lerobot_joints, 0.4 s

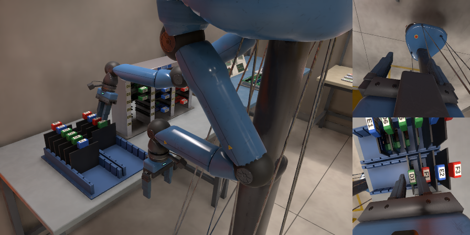R joints -22 43 51 18 -86 113, 631 86 176, 1 34 -94, 100 -1 0, 31. L joints 0 -49 140 0 -92 0, 151 216 124, 0 0 -100, 0 -100 0, 94. Torso joints 806. Base. Camera -374 787 792, 56 -69 -45, -76 -65 5
{"right_j1.pos": -22.3, "right_j2.pos": 43.1, "right_j3.pos": 50.6, "right_j4.pos": 18.3, "right_j5.pos": -85.7, "right_j6.pos": 113.1, "right_grip.pos": 32, "left_j1.pos": -0.4, "left_j2.pos": -48.7, "left_j3.pos": 140.4, "left_j4.pos": -0.1, "left_j5.pos": -91.9, "left_j6.pos": 0.4, "left_grip.pos": 100, "t1.pos": 806.0, "forward.pos": 0.0, "left.pos": 0.0, "turn_left.pos": 0.0}

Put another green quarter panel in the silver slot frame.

{"right_j1.pos": -22.3, "right_j2.pos": 43.6, "right_j3.pos": 44.4, "right_j4.pos": 18.6, "right_j5.pos": -80.2, "right_j6.pos": 111.2, "right_grip.pos": 32, "left_j1.pos": -0.4, "left_j2.pos": -48.7, "left_j3.pos": 140.4, "left_j4.pos": -0.1, "left_j5.pos": -91.8, "left_j6.pos": 0.5, "left_grip.pos": 100, "t1.pos": 806.0, "forward.pos": 0.0, "left.pos": -0.1, "turn_left.pos": 0.0}
